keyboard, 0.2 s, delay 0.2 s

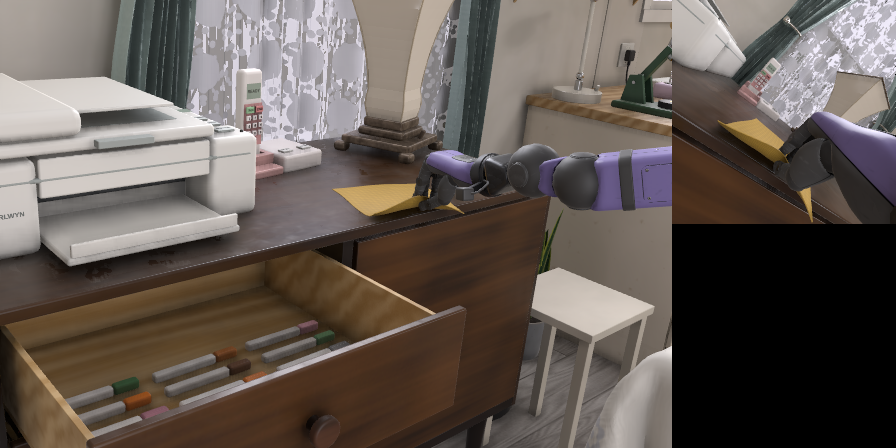R 170 371 1160, -30 83 46, -47 -55 69, 0, tips 15 43 122, 21 58 122, 4 57 123, -12 53 120, -27 55 107. Base. Camera 1123, 2 34 94, 100 -7 0

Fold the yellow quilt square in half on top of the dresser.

> a1 r4 w3 k7 e1 l3 thumb 0 -1 1 index 0 1 0 ring 0 -1 0
